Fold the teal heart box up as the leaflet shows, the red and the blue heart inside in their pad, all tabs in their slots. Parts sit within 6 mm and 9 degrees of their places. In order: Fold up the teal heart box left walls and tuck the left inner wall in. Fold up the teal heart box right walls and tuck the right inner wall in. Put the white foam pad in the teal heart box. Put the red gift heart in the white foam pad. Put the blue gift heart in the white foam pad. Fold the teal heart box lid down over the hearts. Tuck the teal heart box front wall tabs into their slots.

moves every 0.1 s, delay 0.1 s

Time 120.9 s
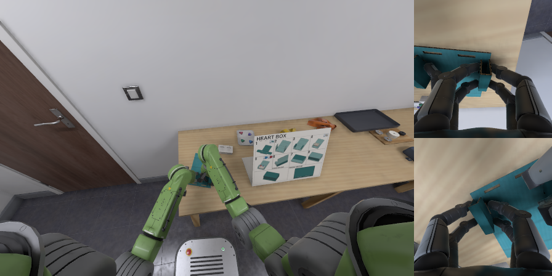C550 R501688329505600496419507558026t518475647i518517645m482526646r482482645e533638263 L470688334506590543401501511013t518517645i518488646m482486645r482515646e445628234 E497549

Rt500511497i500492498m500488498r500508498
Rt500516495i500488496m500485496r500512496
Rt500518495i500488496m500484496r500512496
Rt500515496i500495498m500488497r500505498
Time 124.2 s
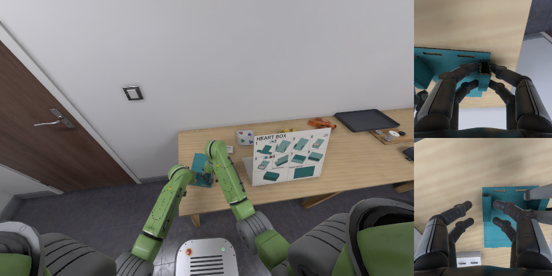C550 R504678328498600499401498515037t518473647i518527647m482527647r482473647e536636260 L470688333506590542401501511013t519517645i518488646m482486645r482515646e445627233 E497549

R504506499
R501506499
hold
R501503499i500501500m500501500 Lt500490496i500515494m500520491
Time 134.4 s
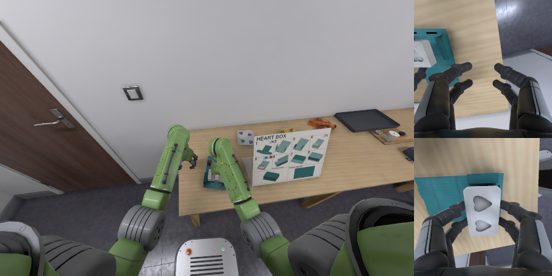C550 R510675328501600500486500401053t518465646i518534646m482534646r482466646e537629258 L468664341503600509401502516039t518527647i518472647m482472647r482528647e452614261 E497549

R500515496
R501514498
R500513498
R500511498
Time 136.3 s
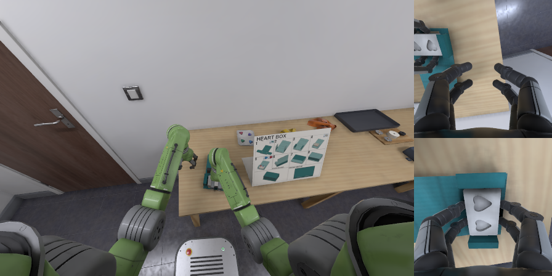C550 R510688326501600501487501401059t518462646i518537646m482537647r482463647e538634255 L468664341503600509401502516039t518527647i518472647m482472647r482528647e452614261 E497549

hold
hold
R500494499
R500486499
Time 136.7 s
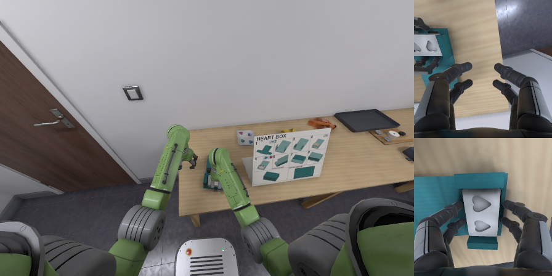C550 R510688326501600501487501401072t518456646i518544646m482544647r482456647e538634255 L468664341503600509401502516039t518527647i518472647m482472647r482528647e452614261 E497549

R500479499
R501475499
R505468497
R509459494
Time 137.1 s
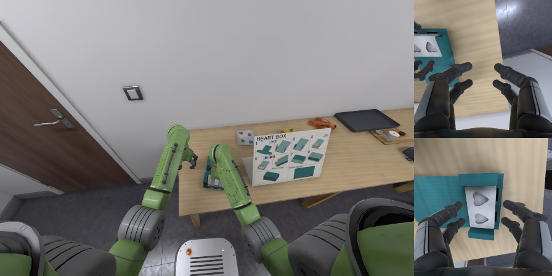C550 R510680326501600501487501401072t518456646i518544646m482544647r482456647e538632255 L468664341503600509401502516039t518527647i518472647m482472647r482528647e452614261 E497549

R509456493
R508460494 L500499499
R506472496
R503487498
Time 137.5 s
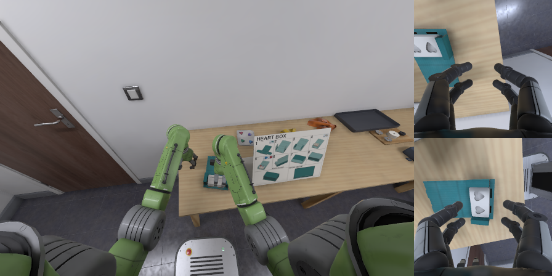C550 R513662323501600501487501401072t518456646i518544646m482544647r482456647e539624254 L468664341503600509401502516039t518527647i518472647m482472647r482528647e451614261 E497549

R501497499
hold
hold
B500502497
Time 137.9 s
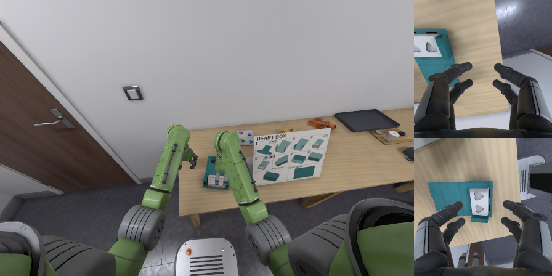C550 R514659323501600501487501401072t518456646i518544646m482544647r482456647e539621254 L468664341503600509401502516039t518527647i518472647m482472647r482528647e452614261 E497549

B500508487
B500517474
B501526461
B501534449
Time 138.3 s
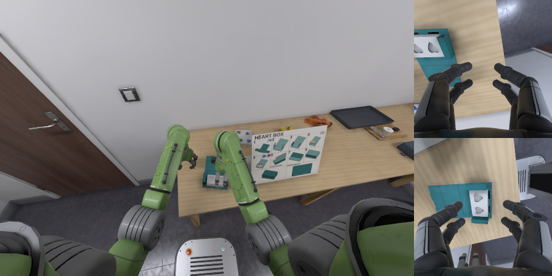C550 R513659323501600501487501401072t518456646i518544646m482544647r482456647e537621254 L467664341503600509401501516039t518527647i518472647m482472647r482528647e450614261 E497549

B502540440
B502544433
B503547428
B503548426
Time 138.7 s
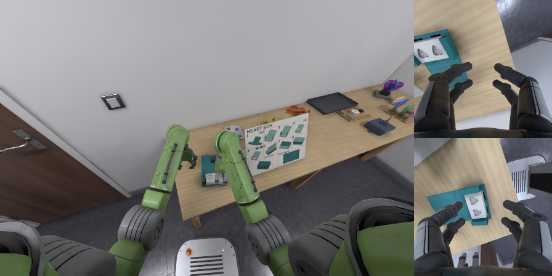C550 R514659323501600501487501401072t518456646i518544646m482544647r482456647e539621255 L467664341503600509401502516039t518527647i518472647m482472647r482528647e451614262 E497549

B503547427
B502544432
B502541438
B502535447
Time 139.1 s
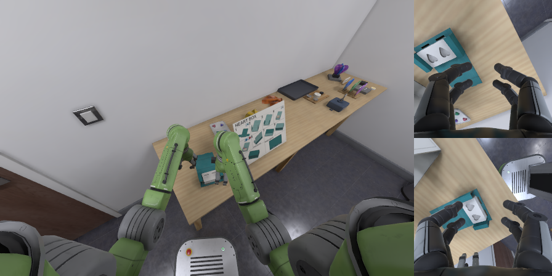C550 R514659323501600501487501401072t518456646i518544646m482544647r482456647e539621255 L468664341503600509401502516039t518527647i518472647m482472647r482528647e452614262 E497549

B501527458
B500519471
R503500499 B500510485
hold
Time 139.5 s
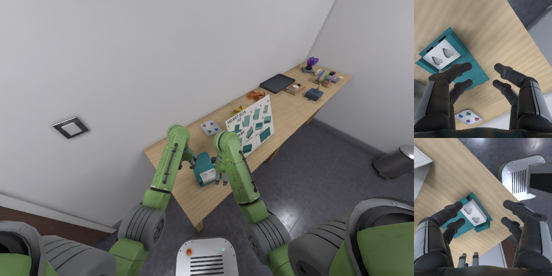C550 R515659323501600501487501401072t518456646i518544646m482544647r482456647e541621254 L468664341503600509401502516039t518527647i518472647m482472647r482528647e453614261 E497549

B500500499
B500501498
B500503496
B500504494
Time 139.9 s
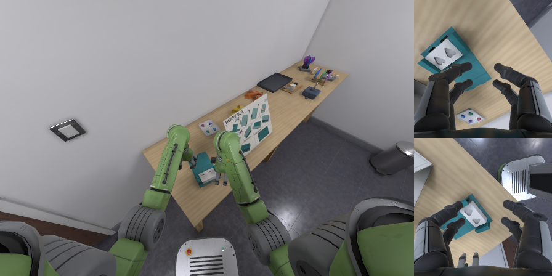C550 R514659323501600501487501401072t518456646i518544646m482544647r482456647e538621254 L467664341503600509401501516039t518527647i518472647m482472647r482528647e451614261 E497549

B500505493
B500506492
B500506491
B500507489
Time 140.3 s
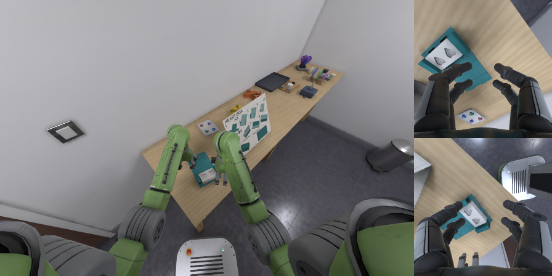C550 R514659323501600501487501401072t518456646i518544646m482544647r482456647e539621254 L468664341503600509401502516039t518527647i518472647m482472647r482528647e452614261 E497549

B500508488
B500508488
B500508487
B500509486
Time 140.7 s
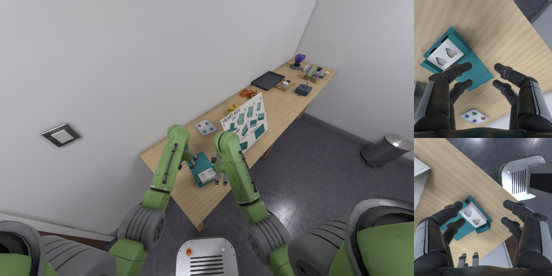C550 R514659323501600501487501401072t518456646i518544646m482544647r482456647e539621254 L468664341503600509401502516039t518527647i518472647m482472647r482528647e451614261 E497549

B500510485
B500510485
B500510484
B500511484
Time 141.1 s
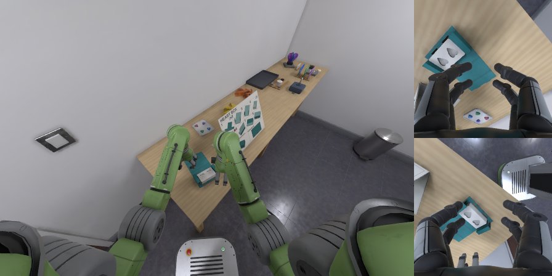C550 R514659323501600501487501401072t518456646i518544646m482544647r482456647e539621254 L468664341503600509401502516039t518527647i518472647m482472647r482528647e451614261 E497549

B500511484
B500511484
B500511483
B500510484
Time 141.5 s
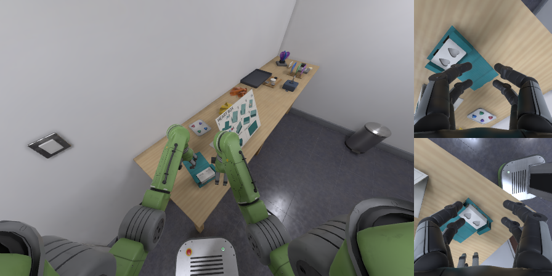C550 R514659323501600501487501401072t518456646i518544646m482544647r482456647e539621254 L468664341503600509401502516039t518527647i518472647m482472647r482528647e452614261 E497549

B500510485
B500510485
B500510485
B500509486
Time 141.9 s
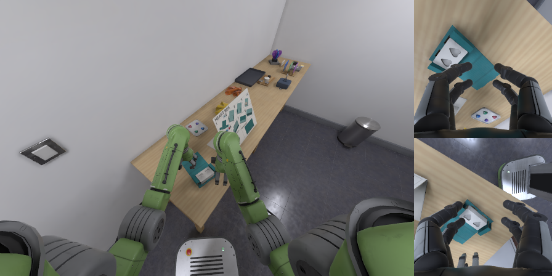C550 R514659323501600501487501401072t518456646i518544646m482544647r482456647e539621254 L468664341503600509401502516039t518527647i518472647m482472647r482528647e451614261 E497549

B500508487
B500508488
B500508488
B500507489
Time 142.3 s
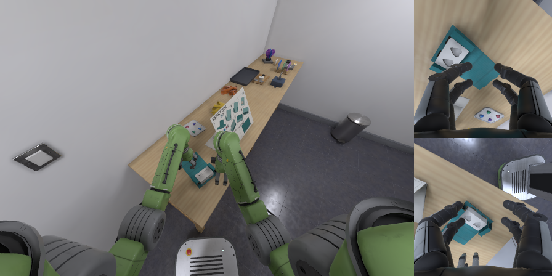C550 R514659323501600501487501401072t518456646i518544646m482544647r482456647e539621254 L468664341503600509401502516039t518527647i518472647m482472647r482528647e452614261 E497549

B500506491
B500505493
B500504494
B500503495
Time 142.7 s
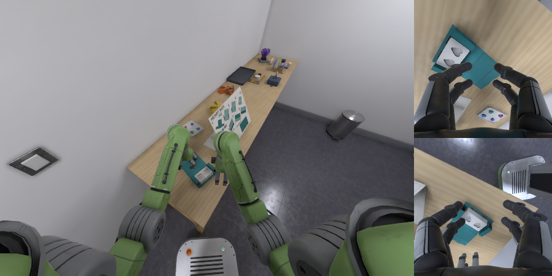C550 R514659323501600501487501401072t518456646i518544646m482544647r482456647e539621254 L468664341503600509401502516039t518527647i518472647m482472647r482528647e452614261 E497549

B500503496
B500502497
hold
hold
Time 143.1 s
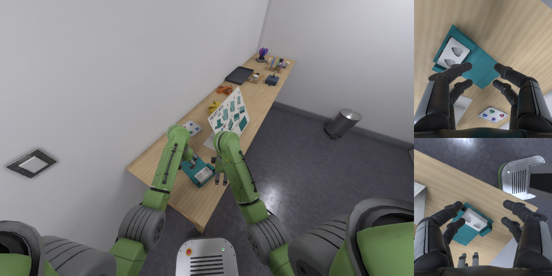C550 R514659323501600501487501401072t518456646i518544646m482544647r482456647e539621254 L468664341503600509401502516039t518527647i518472647m482472647r482528647e452614261 E497549

hold
hold
hold
hold
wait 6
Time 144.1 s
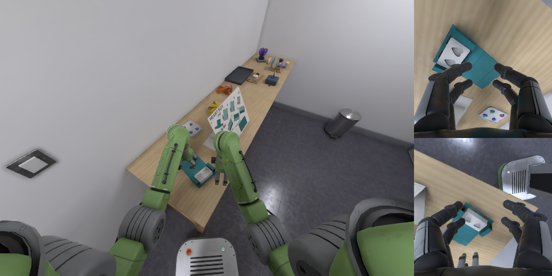C550 R514659323501600501487501401072t518456646i518544646m482544647r482456647e539621254 L468664341503600509401502516039t518527647i518472647m482472647r482528647e452614261 E497549

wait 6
E509492
E522480
E529474
E522480
hold
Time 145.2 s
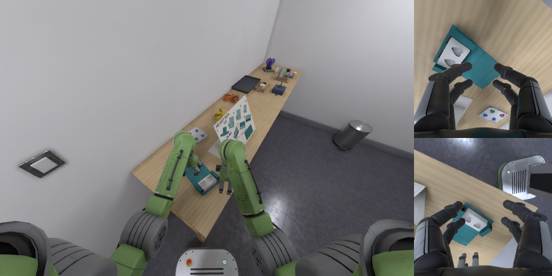C546 R521661321501600500480501402072t518456646i518544646m482544647r482456647e541623251 L476666342504600509403502523039t518527647i518472647m482472647r482528647e454616263 E501546

hold
hold
hold
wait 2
B500501499
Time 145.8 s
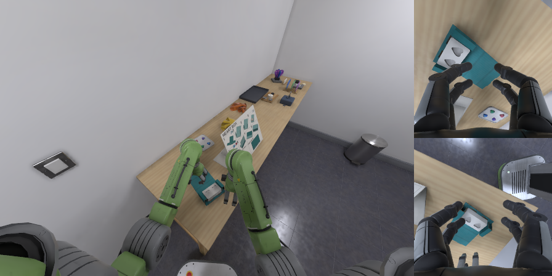C544 R525662319501600500476501403072t518456646i518544646m482544647r482456647e542624248 L480666342504600509404502527039t518527647i518472647m482472647r482528647e456617265 E503544

B498508490
B496521474
B494534458
B492545446
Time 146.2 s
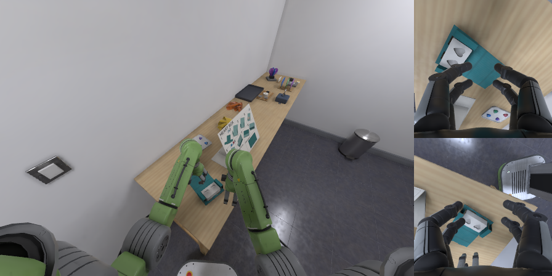C544 R523662319500600500476500403072t518456646i518544646m482544647r482456647e540624249 L479666342503600509404501527039t518527647i518472647m482472647r482528647e454616264 E503544

B491552437
B490555433
B491554434
B492549440
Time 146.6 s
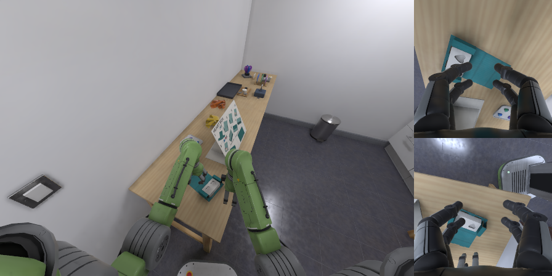C544 R525661320501600501476501403072t518456646i518544646m482544647r482456647e545624251 L481666342504600509404502527039t518527647i518472647m482472647r482528647e458617265 E503544

B493540450
B495529463
B497516480
B499507491
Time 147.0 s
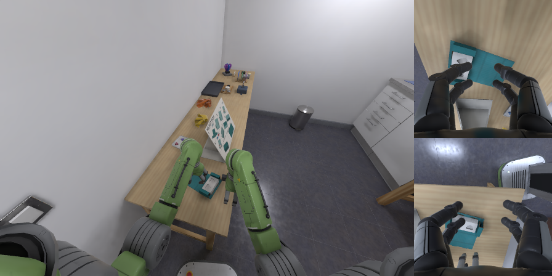C544 R526662319501600500476501403072t518456646i518544646m482544647r482456647e544624249 L481667342504600509404502527039t518527647i518472647m482472647r482528647e458617265 E503544

B501508487
B503517474
B504527460
B506536448
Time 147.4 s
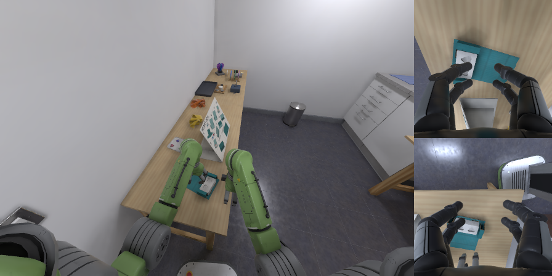C544 R523662319500600500476501403072t518456646i518544646m482544647r482456647e540624249 L479666342503600509404501527039t518527647i518472647m482472647r482528647e453617264 E503544

B507543439
B508547432
B509549428
B510549427
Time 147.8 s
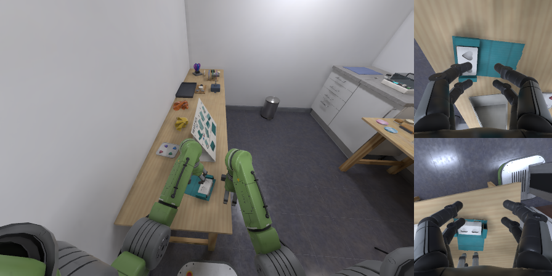C544 R525661320501600501476501403072t518456646i518544646m482544647r482456647e545624250 L481666343504600509404502527039t518527647i518472647m482472647r482528647e458617264 E503544

B510547429
B509544433
B507539441
B505533451
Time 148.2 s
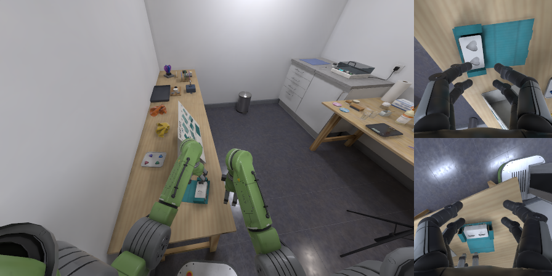C544 R525662319501600500476501403072t518456646i518544646m482544647r482456647e544624249 L481667342504600508404502527039t518527647i518472647m482472647r482528647e457617263 E503544

B504525463
B502516477
hold
hold
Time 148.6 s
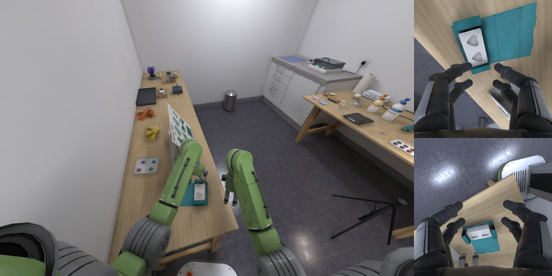C544 R526662319501600500476501403072t518456646i518544646m482544647r482456647e544624248 L481667342504600509404502527039t518527647i518472647m482472647r482528647e457617264 E503544

hold
hold
hold
hold
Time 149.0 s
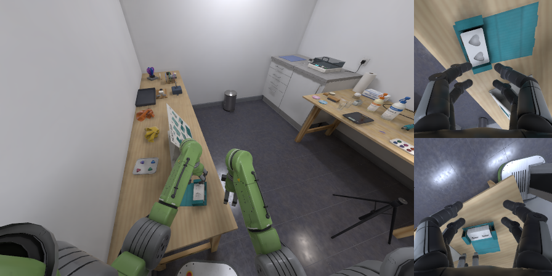C544 R524662319501600500476501403072t518456646i518544646m482544647r482456647e541624248 L480666342504600509404501527039t518527647i518472647m482472647r482528647e455617265 E503544

hold
hold
hold
E503500
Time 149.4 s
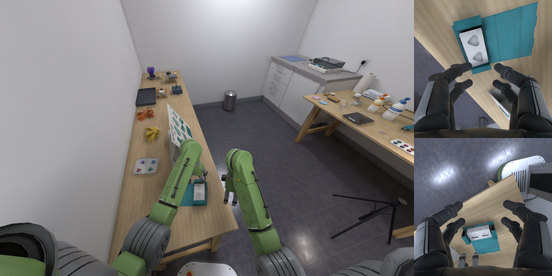C544 R525662319501600500476501403072t518456646i518544646m482544647r482456647e542624248 L480667342504600509404502527039t518527647i518472647m482472647r482528647e456617264 E503544

E519503
E545508
E570512
E578514
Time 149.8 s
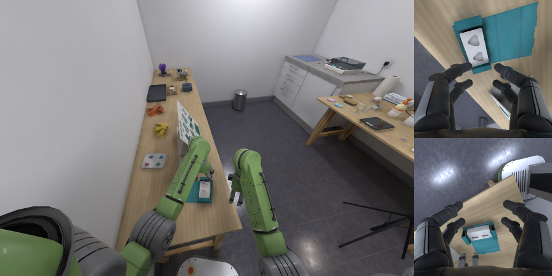C545 R535661316501600500465501406072t518456646i518544646m482544647r482456647e544623243 L493666343505600508407502537039t518527647i518472647m482472647r482528647e460616269 E509545

E563511
hold
hold
hold
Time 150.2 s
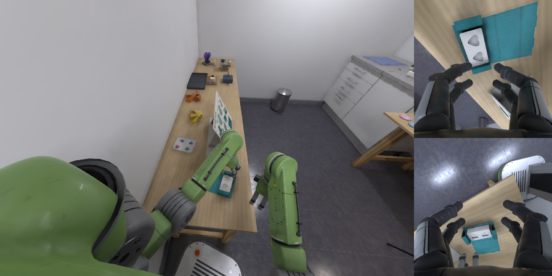C548 R556660303501600500443501418072t518456646i518544646m482544647r482456647e547622231 L523665341507600507419502559039t518527647i518472647m482472647r482528647e473615277 E524547

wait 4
Lt500503501i500497501m500498501r500502501
Lt500514503i500486503m500487503r500513503
Lt501530503i500470503m500470503r500530503
Lt501536500i500461499m500462500r500539499
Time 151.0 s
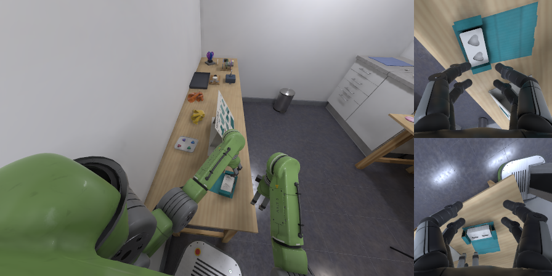C548 R557660303501600500442501418072t518456646i518544646m482544647r482456647e547622230 L524665340507600507420502560048t518532648i518468648m482469648r482531648e473615277 E524547

Lt500529498i500467497m500467497r500533497
Lt500517497i500481496
Lt500510498r500508498
Lm500497499
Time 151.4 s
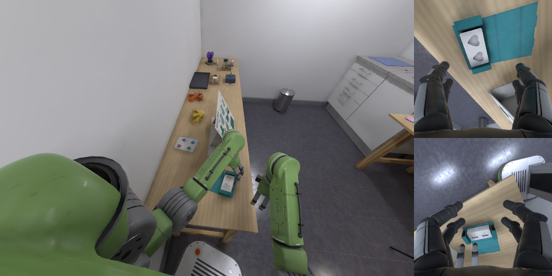C548 R557660303501600500442501418072t518456646i518544646m482544647r482456647e547622230 L524665340507600507420502560126t518570648i518428648m482429648r482571648e473615277 E524547

Lt500502499
L491500502500501500500t500488500i500505500m500505500r500495500
L476500508500503500500t500487500i500511500m500511500r500489500
L461500514500505500500t500489500i500511500m500511500r500489500
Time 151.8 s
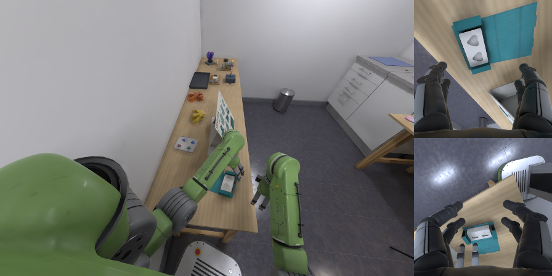C548 R557660303501600500442501418072t518456646i518544646m482544647r482456647e547622230 L523665341507600506420502561126t519572647i518428647m482428647r482572647e472615277 E524547

L450499517500507500500t500493499i500511499m500510499r500490499
L445499519501508500500t500494499i500511499m500510499r500490499
L444500521501508500500t500495500i500511500m500511500r500490500
L445501523500508500500t500495500i500512500m500512500r500488500
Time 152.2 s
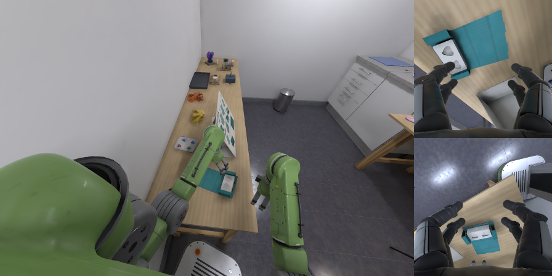C548 R557660303501600500442501418072t518456646i518544646m482544647r482456647e548622230 L503665348508599506427502568099t519558647i518443646m482442647r482558647e466617276 E524547

L447501526500508501500t500494500i500513496m500512497r500488498
L450502531501509501500t500493500i500512492m500512493r500488494
L455502535501509501500t500492500i500513486m500513487r500488488
L460502539501508501500t500491498i500512488m500512487r500488486
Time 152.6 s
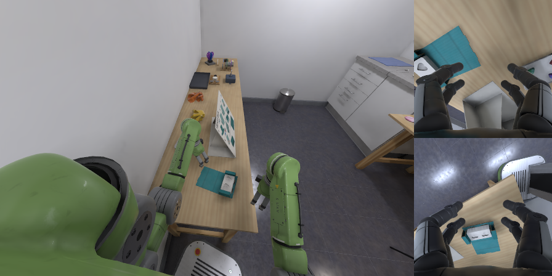C548 R557660303501600500442501418072t518456646i518544646m482544647r482456647e548622231 L480666361510599505436503577076t519551647i518459643m482458644r482543644e461618282 E524547

L464501542501508500500t500491494i500511492m500511491r500489490
L468501545501508500500t500491490i500505497m500509496r500490495
L472501546502507501500t500490487i500503499m500502499r500497499
L474501547502507501500t500489490i500503500m500503500r500496500
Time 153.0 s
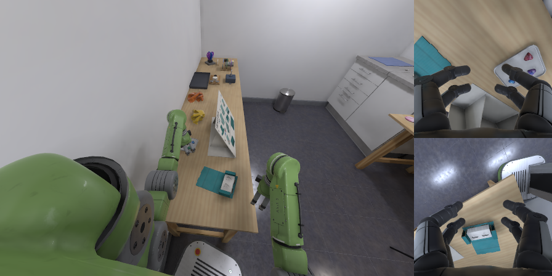C548 R557660303501600500442501418072t518456646i518544646m482544647r482456647e548622230 L464667379511599503447504585051t518539641i518472631m482472631r482528631e457615299 E524547

L476502548502508500500t500491494m500502500r500498500
L478505544502507500500t500493498
L482510537502505501500t500503503i500504498m500505498r500495498
L489516525502504501500t500496500i500514494m500514494r500486494
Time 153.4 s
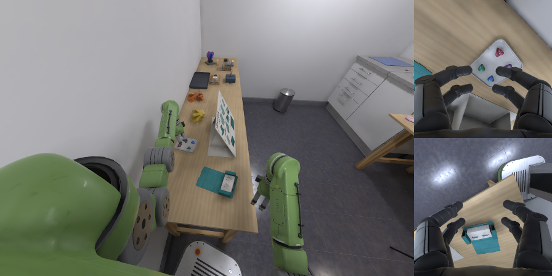C548 R557660303501600500442501418072t518456646i518544646m482544647r482456647e548622230 L454669399512599501457504590036t518527631i518475631m482475631r482525631e452607319 E524547

L496520510t500497499i500500501m500499500r500501500
L501517501t500496498i500496502m500496502
hold
L502500499r500503501
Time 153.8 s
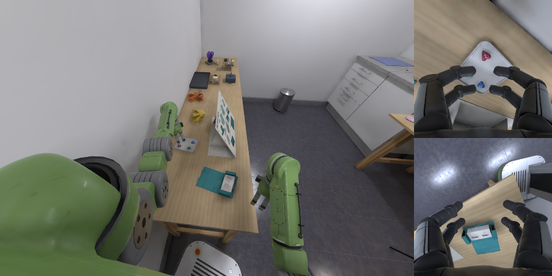C548 R557660302501600500442501418072t518456646i518544646m482544647r482456647e548622229 L450678406511599502460503592030t518524631i518479630m482479630r482521630e451604326 E524547

hold
hold
hold
hold
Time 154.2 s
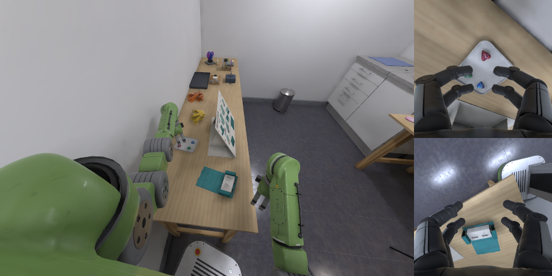C548 R557660303501600500442501418072t518456646i518544646m482544647r482456647e548622230 L451678406511599503460502592033t518524631i518476631m482476631r482524630e451605326 E524547

L502498498
hold
hold
hold
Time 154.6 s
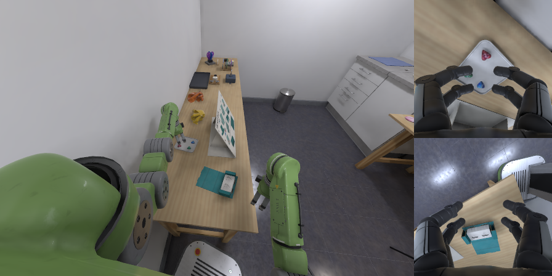C548 R557660302501600500442501418072t518456646i518544646m482544647r482456647e548622230 L451678406511599503460502592033t518524631i518476631m482476631r482524630e451605326 E524547

R500502499 L500501499e500504500
R500509499e500509501 L500508498e500512500
R501516499e500517501 L500516498e500518500
R501520499e500521501 L501519499e500520500
